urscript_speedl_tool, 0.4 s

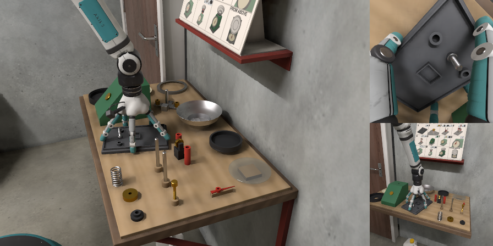R -167 576 933, 0 100 0, 0 0 100, 151, tips 0 -87 147, 104 -34 137, 46 64 149, -43 72 147, -104 -33 137. Base. Camera 604, -1 50 87, 100 1 0

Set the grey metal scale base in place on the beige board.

speedl(in_tool([-0.006, -0.013, 0.000, 0.00, -0.01, 0.71]), a=5)
rq_move(35)
set_thumb([0.003, 0.000, -0.001])
set_index([-0.002, 0.001, 0.001])
set_middle([0.006, 0.003, -0.001])
set_ring([-0.003, -0.001, 0.000])
set_little([0.000, 0.000, 0.000])
set_base([0.000, 0.000, 0.000])
